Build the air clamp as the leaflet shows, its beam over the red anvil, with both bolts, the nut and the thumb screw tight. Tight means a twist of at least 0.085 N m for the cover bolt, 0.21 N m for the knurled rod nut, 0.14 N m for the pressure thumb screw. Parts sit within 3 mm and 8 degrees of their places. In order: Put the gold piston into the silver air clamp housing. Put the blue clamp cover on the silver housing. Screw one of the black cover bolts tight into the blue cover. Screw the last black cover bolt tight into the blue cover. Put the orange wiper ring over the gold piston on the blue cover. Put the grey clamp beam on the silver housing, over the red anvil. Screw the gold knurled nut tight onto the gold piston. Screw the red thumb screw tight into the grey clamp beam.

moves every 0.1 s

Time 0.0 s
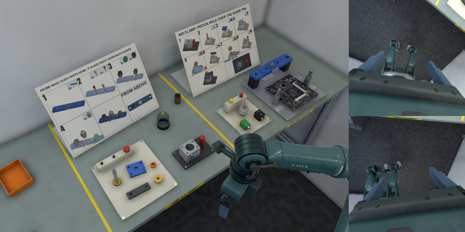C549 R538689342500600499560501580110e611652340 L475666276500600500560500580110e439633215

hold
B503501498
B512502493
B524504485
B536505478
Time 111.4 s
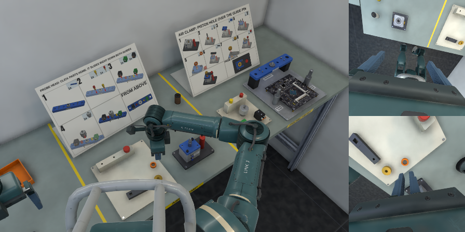C549 R481737405500600500485500599013e552675381 L408666317500600500581500558110e368632258

R488518498500497500500
R496511499
hold
hold
hold
R500500501
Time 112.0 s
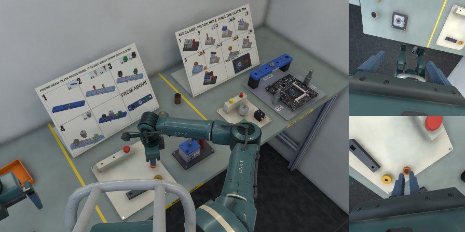C549 R478742404500600500482500598013e549677382 L408666317500600500581500558110e368632258

R500500501500499500525
R500500500
hold
hold
hold
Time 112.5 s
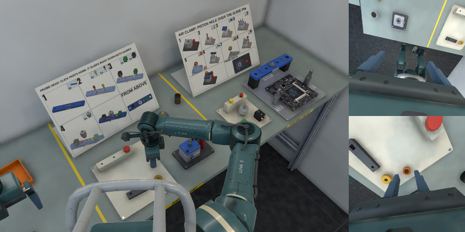C549 R478742404500600500481500598038e549677382 L408666317500600500581500558110e368632258

hold
R500501500
R500506500
R500511500
R500514500
R500514500
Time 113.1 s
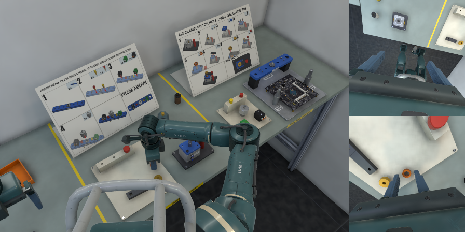C549 R478747404500600500481500598038e549678382 L408666317500600500581500558110e368632258

R500511500
R500508500
R500505500
hold
hold
hold
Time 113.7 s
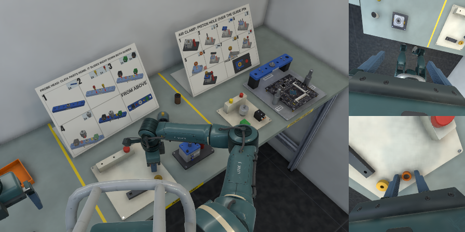C549 R478750404500600500481500598038e548680382 L408666317500600500581500558110e368632258

R500499500500500501462
hold
R500500500
hold
hold
hold
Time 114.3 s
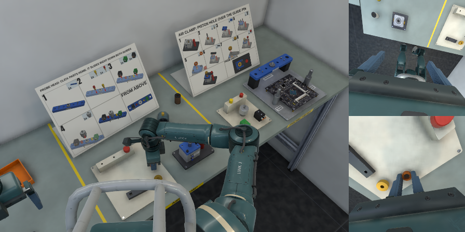C549 R478750404500600500481500598023e549680382 L408666317500600500581500558110e368632258

R500498500
R500494500
R500490500
R500488500
R501490500
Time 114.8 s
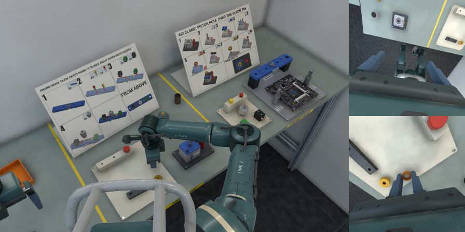C549 R478745404500600500481500598023e549679382 L408666317500600500581500558110e368632258

hold
hold
hold
R500491500500497500500
R502481501500493500500
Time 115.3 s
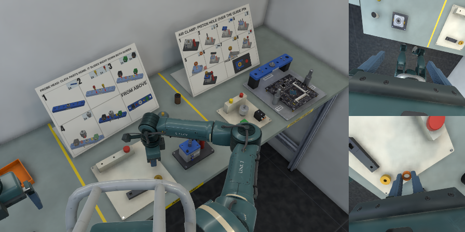C549 R478742404499600500478500598023e550678382 L408666317500600500581500558110e368632258

R509468503500487500500
R517460506500481499500
R528461510500479499500
R536467513500478500500
R543476515499478500500
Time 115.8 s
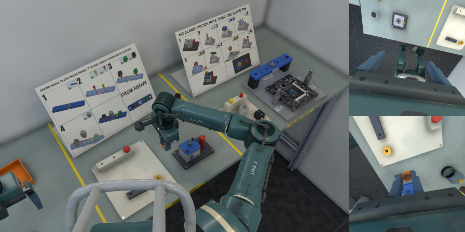C549 R492723409499600500444499583023e559671379 L408666317500600500581500558110e368632258

R545484516499479500500e528491487
R543491516500481500500
R537497513500484499500
R526502510500488499500
R515504506501493500500
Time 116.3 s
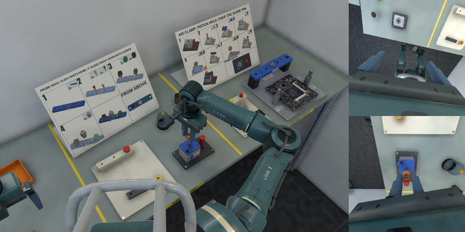C549 R511720416500600500423500563023e571669372 L408666317500600500581500558110e367632258

R507503502501497500500
hold
hold
R499503501
R499507501
R500509501
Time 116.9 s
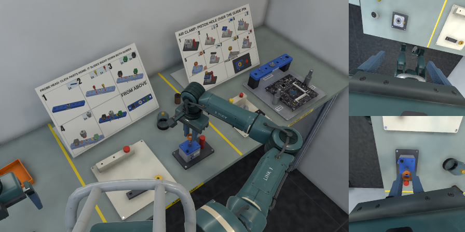C549 R512722417500600500422500562023e572669371 L408666317500600500581500558110e367632258

R500509500
R500509500
R500509500
R500508500
R500507500
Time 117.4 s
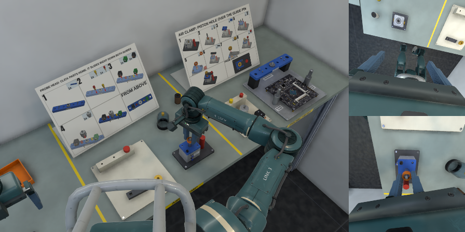C549 R512727417500600500422500562023e572670371 L408666317500600500581500558110e367632258

hold
hold
hold
R500506500
R500511500
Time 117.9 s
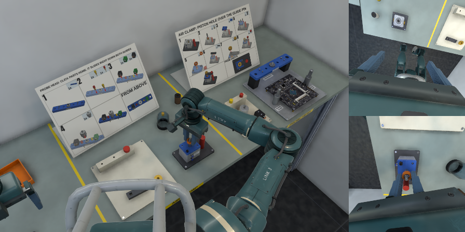C549 R512729417500600500422500562023e572671371 L408666317500600500581500558110e367632258

R500512500
R499511500
R500508500
R500506500
R500503501
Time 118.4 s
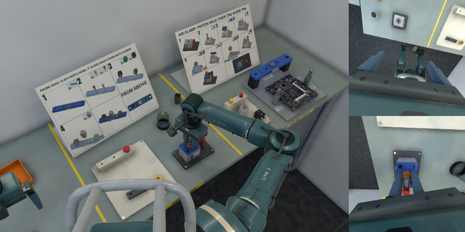C549 R512734417500600500422500562023e572672372 L408666317500600500581500558110e367632258

hold
hold
R500501500500500500517
hold
hold
hold
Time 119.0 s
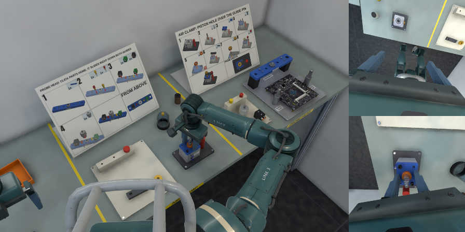C549 R512735417500600500422500562040e572672372 L408666317500600500581500558110e367632258

R500499500
R500498500
R499496500
R500489500
R499481500500498500500
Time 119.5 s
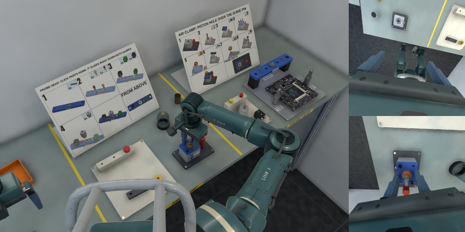C549 R512732417500600500422500562040e572671372 L408666317500600500581500558110e367632258

R495471496499488500500
R488466489499476500500
R477476480500462500500
R467490472500450500500e489496508
R463499468500446500500e484497511
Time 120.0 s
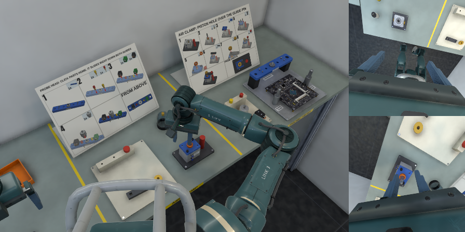C549 R503720409500600500401500511040e569669374 L408666317500600500581500558110e367632258

R461502467500445500500e481499511
R462505467500445500500e478502512
R463508468500444500500e476503512
R464511469500445500500e473503512
R464514469499445500500
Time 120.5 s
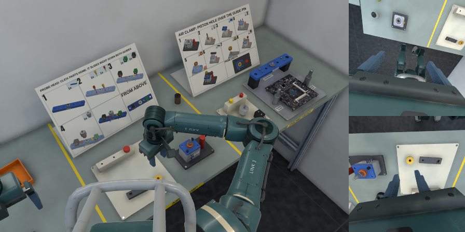C549 R482723391500600500442500419040e556670380 L408666317500600500581500558110e367632258

R465519470499445500500
R467524472500446501500
R474528478500449501500
R482530485500455500500
R490526491500467500500
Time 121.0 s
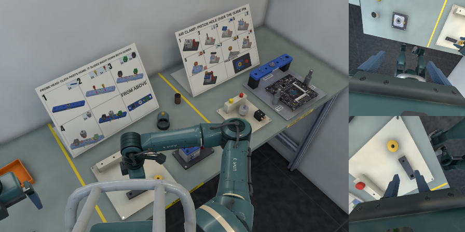C549 R466736377501600500535500406040e541676384 L408666317500600500581500558110e368632258

R496518496500479501500
R499509499500489501500
hold
hold
R500506500
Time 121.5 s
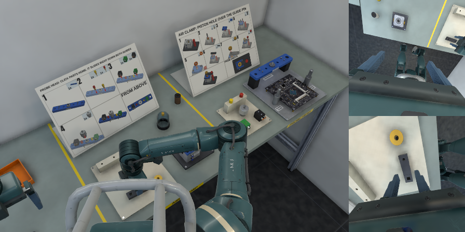C549 R465741376500600500553500415040e540678384 L408666317500600500581500558110e367632258

R499512500500501500500
R499515500e497503500
R500515500
R500512500
R500509500
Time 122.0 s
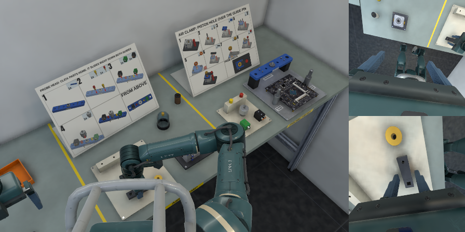C549 R465748376500600500552500415040e539680384 L408666317500600500581500558110e367632258

R500505500
hold
R500500500
hold
R500500500500500500460
hold
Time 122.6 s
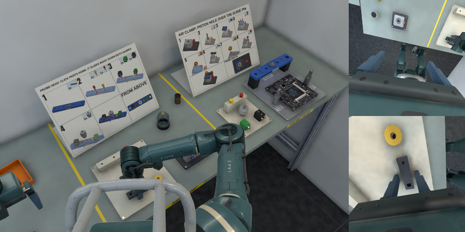C549 R465750376500600500553500415036e539681384 L408666317500600500581500558110e367632258

hold
hold
hold
hold
R500499500
R500495500
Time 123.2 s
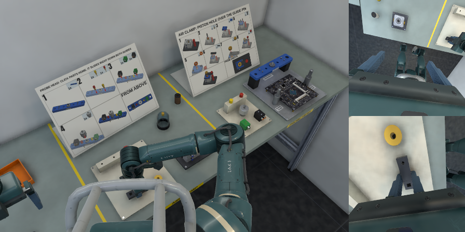C549 R465749376500600500553500415024e539681384 L408666317500600500581500558110e367632258

R500491500
R500488500
R500487500
hold
R500497500500500499500
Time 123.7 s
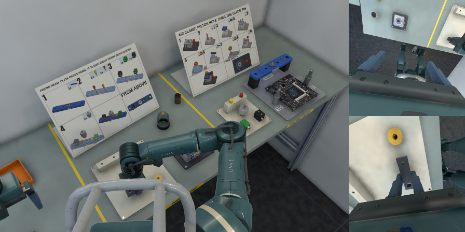C549 R465745376500600500553500415024e540679384 L408666317500600500581500558110e367632258

hold
hold
R501492501
R503482503
R509470508500499500500
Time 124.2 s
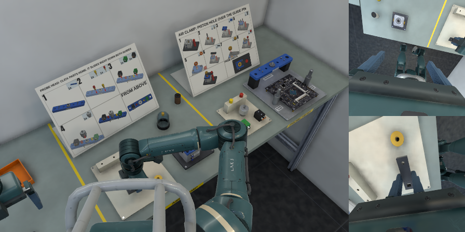C549 R466739377500600500553500415024e540677384 L408666317500600500581500558110e367632258

R516464513
R523465519500498500500
R529470524
R534476528499499500500
R536481530500498500500
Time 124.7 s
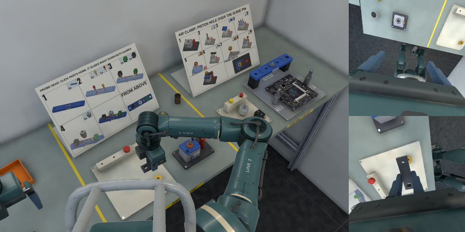C549 R481723390500600499555500417024e554670381 L408666317500600500581500558110e367632258

R537485531
R537488531500499500500
R538491532500499500500
R538494532500498499500e520495489
R538497532
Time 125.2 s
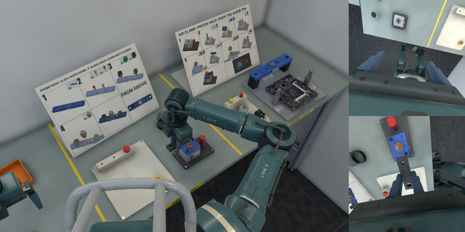C549 R502718407500600499558499418024e568668374 L408666317500600500581500558110e367632258

R537499531500499500500
R533502528500499500500
R527503523501499500500
R518505516
R511505509
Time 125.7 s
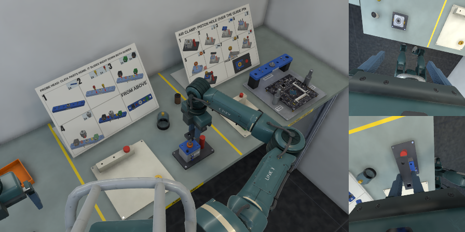C549 R516720420500600500559500419024e573668371 L408666317500600500581500558110e367631258

R505504504
hold
hold
hold
hold
R499503499
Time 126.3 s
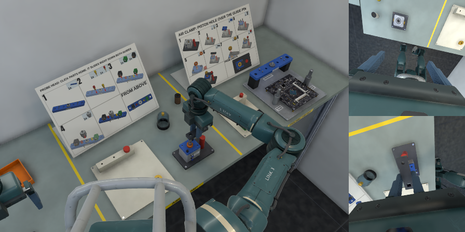C549 R517721420500600500559500419024e573668371 L408666317500600500581500558110e367631258

R499507499
R499510499
R500509500
R500505500
hold
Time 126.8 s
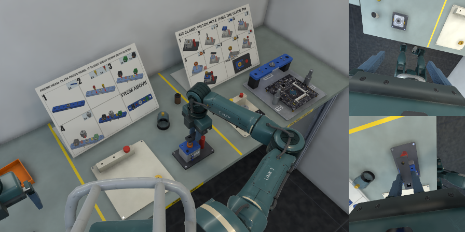C549 R517725420500600500559500419024e573669371 L408666317500600500581500558110e367631258

hold
R500504500
R500508500
R500509500
R500507500
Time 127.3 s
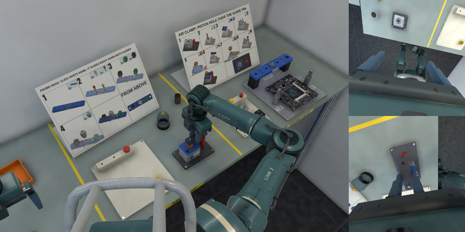C549 R517728420500600500559500419024e573670371 L408666317500600500581500558110e367631258

hold
R500501500
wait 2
R500501500500500500520
hold
R500500500
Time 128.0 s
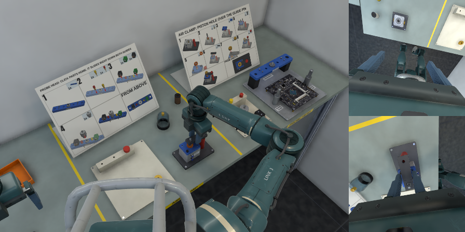C549 R517729420500600500559500419032e573670371 L408666317500600500581500558110e367631258

hold
hold
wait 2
R500499500
R500494500
R500486500
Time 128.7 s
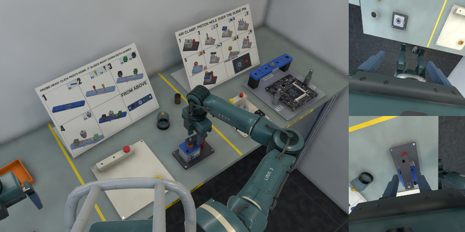C549 R517728420500600500559500419044e573670371 L408666317500600500581500558110e367631258

R493481494500499500500
R482481483
R471487473500498499500
R465496467500498499500
R463504465500498500500e488499509
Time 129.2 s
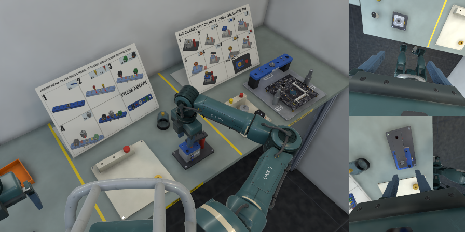C549 R505720409501600500561500421044e571669373 L408666317500600500581500558110e367631258

R463511465e486499510
R464516466500498500500
R466522467499498500500
R471528473499498501500
R480531481500498501500
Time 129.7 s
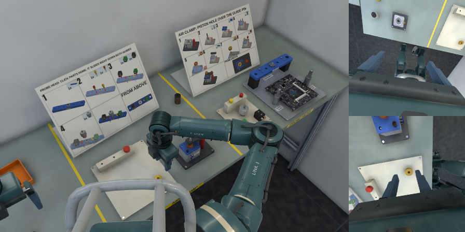C549 R487730391500600500564500423044e561671378 L408666317500600500581500558110e367632258

R488528488
R494521495500499500500
R498513499
hold
hold
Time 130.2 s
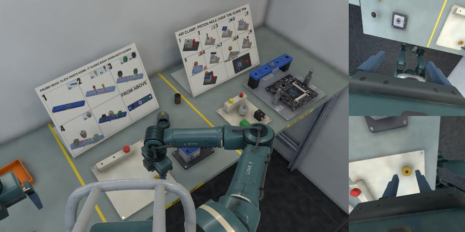C549 R484740388500600500565500424044e557675379 L408666317500600500581500558110e367632258

hold
hold
R499507499
R499514499
R499517500
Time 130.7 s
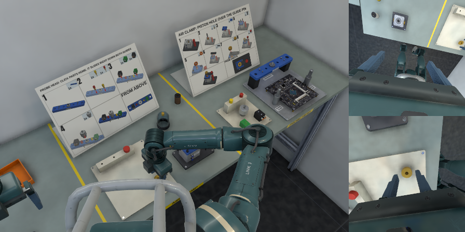C549 R483744388500600500565500424044e557676379 L408666317500600500581500558110e367632258

R499516500
R500513499
R501509500
R500505500
hold
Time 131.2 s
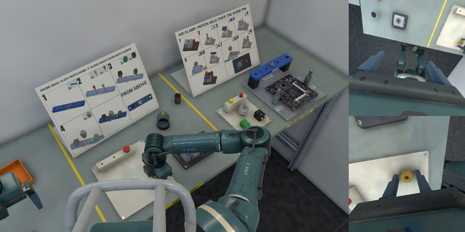C549 R483749388500600500565500424044e556678379 L408666317500600500581500558110e367632258

hold
hold
R500499500500500500460
R500499500500500500460
R500500500500500500461
hold
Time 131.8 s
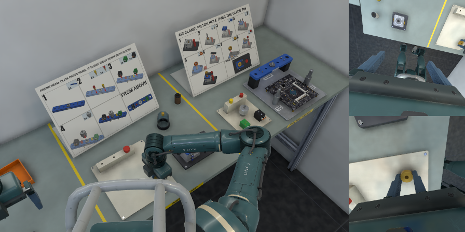C549 R483749388500600500565500424029e556678379 L408666317500600500581500558110e367632258

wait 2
R500498500
R500494500
R500489501
R500488500
R500490500
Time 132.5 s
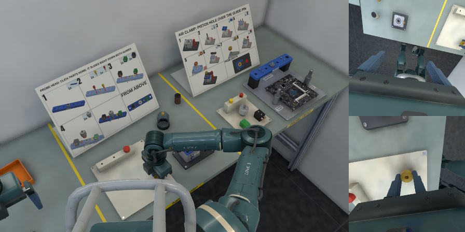C549 R483745388500600500565500424029e557677379 L408666317500600500581500558110e367632258

R500495500
hold
hold
R500493500500494500500
R501484501500486500500
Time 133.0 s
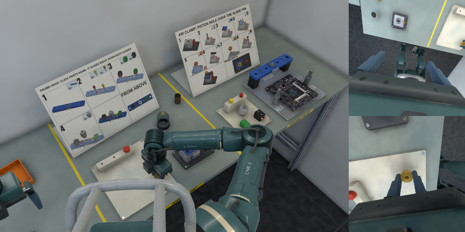C549 R483743388500600500568500426029e557676379 L408666317500600500581500558110e367632258

R506472505500476500500e508487498
R511464510500468500500e512484496
R518463517500463500500e514486494
R523467522500461500500e517488492
R527474526499460500500
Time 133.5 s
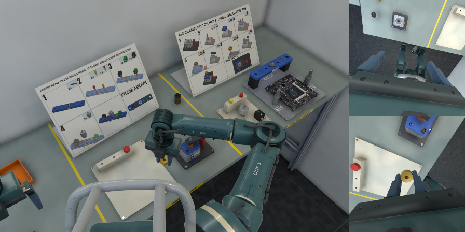C549 R491725395499600500597501478029e564669377 L408666317500600500581500558110e367632258

R530480529500460499500
R532486531500460499500
R533491532500461500500
R529496528500465500500
R524500523501471500500
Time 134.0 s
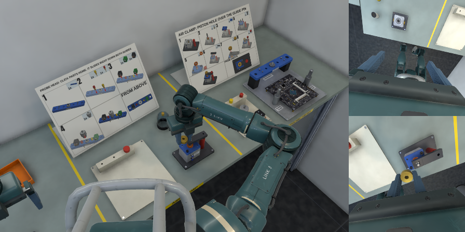C549 R507719411500600499588501548029e571668372 L408666317500600500581500558110e367632258

R516503516501480500500
R509504509501488500500
R504503504500494499500
hold
R500500500
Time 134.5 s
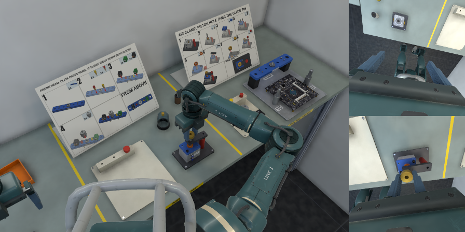C549 R512720416500600500576500565029e572668371 L408666317500600500581500558110e367632258

hold
R500500500
R500504500
R501508500
R501510500
R500508500501499501500
